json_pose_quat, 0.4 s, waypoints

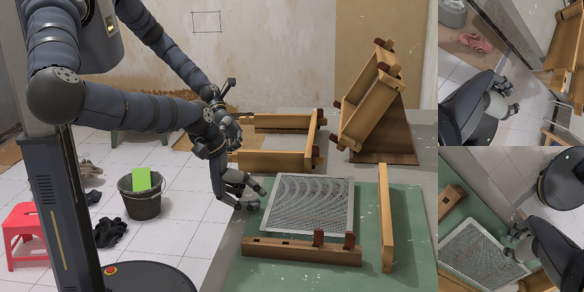R 475 -342 861, 87 0 -50, -50 0 -87, 13, tips 15 33 125, 24 61 125, 6 60 125, -10 40 66, -21 39 59. L 394 163 779, -12 -98 -17, -70 -4 71, 24, tips 15 -28 124, 21 -67 125, 4 -67 125, -13 -67 122, -28 -69 109. Camera 472 -1287 1413, -7 91 -41, 100 4 -8
{"right": {"position": [0.475, -0.342, 0.861], "rotation": [0.355, -0.611, 0.613, -0.353], "gripper": 0.013, "thumb": [0.015, 0.033, 0.125], "index": [0.024, 0.061, 0.125], "middle": [0.006, 0.060, 0.125], "ring": [-0.010, 0.040, 0.066], "little": [-0.021, 0.039, 0.059]}, "left": {"position": [0.394, 0.163, 0.779], "rotation": [0.610, 0.691, -0.328, 0.205], "gripper": 0.024, "thumb": [0.015, -0.028, 0.124], "index": [0.021, -0.067, 0.125], "middle": [0.004, -0.067, 0.125], "ring": [-0.013, -0.067, 0.122], "little": [-0.028, -0.069, 0.109]}}

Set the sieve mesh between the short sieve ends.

{"right": {"position": [0.489, -0.344, 0.856], "middle": [0.006, 0.061, 0.125]}, "left": {"thumb": [0.015, -0.027, 0.124], "middle": [0.004, -0.066, 0.125]}}
